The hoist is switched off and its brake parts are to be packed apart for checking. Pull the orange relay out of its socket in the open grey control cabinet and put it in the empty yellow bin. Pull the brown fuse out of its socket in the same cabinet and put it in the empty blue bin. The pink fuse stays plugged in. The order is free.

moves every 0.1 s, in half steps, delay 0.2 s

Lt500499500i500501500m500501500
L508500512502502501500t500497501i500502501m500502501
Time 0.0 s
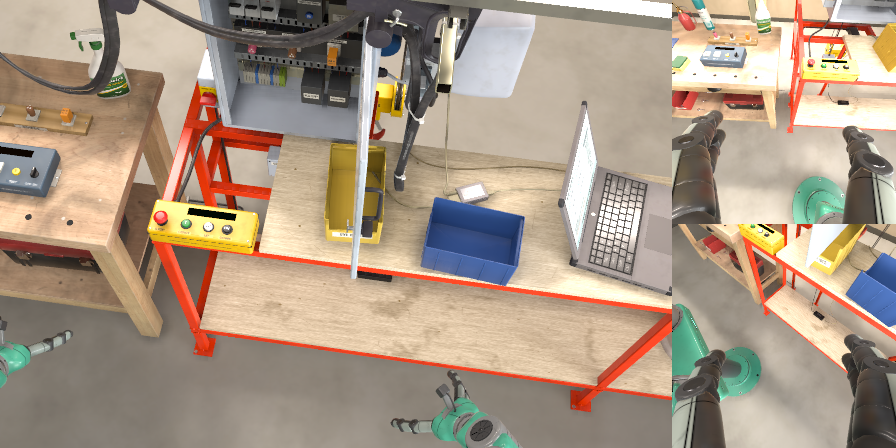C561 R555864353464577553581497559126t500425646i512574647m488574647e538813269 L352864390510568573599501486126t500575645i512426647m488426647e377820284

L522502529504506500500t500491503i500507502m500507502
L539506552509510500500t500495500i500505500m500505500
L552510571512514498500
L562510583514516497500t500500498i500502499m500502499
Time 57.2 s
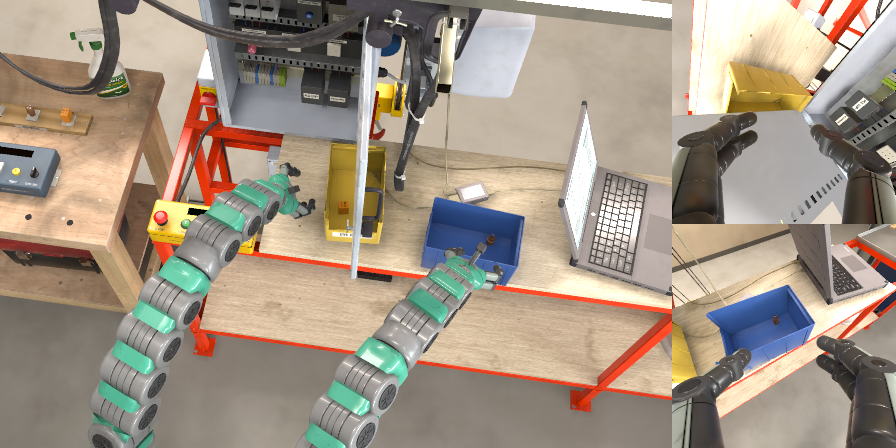C561 R591882439543570557580499440072t500455645i512544646m488544647e522823350 L490876484537573557466453582059t500538646i512462647m488462647e432821389

hold
hold
hold
hold
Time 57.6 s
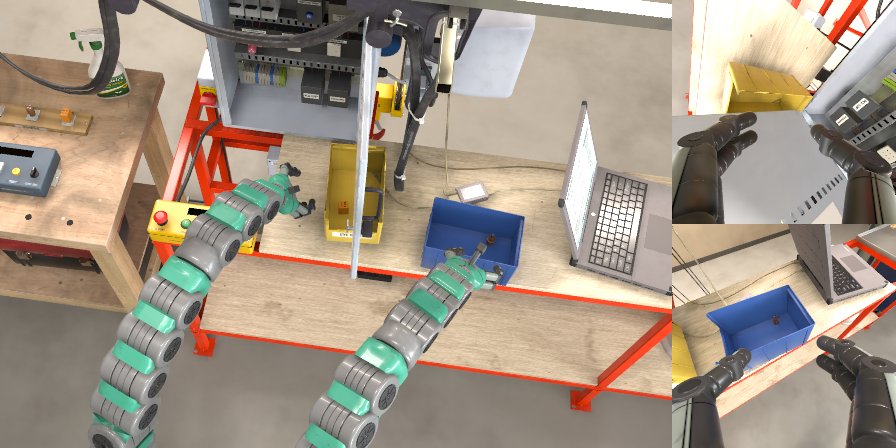C561 R591882439543570557580499440072t500455645i512544646m488544647e522823350 L490876484537573557466453582059t500539646i512462647m488462647e432821389

hold
hold
hold
hold
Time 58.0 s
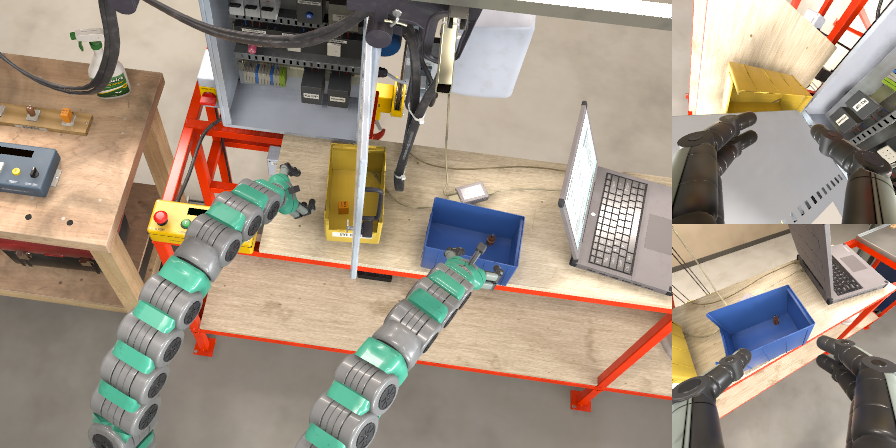C561 R591882439543570557580499440072t500455645i512544646m488544647e522823350 L490876484537573557466453582059t500539646i512462647m488462647e432821389

done
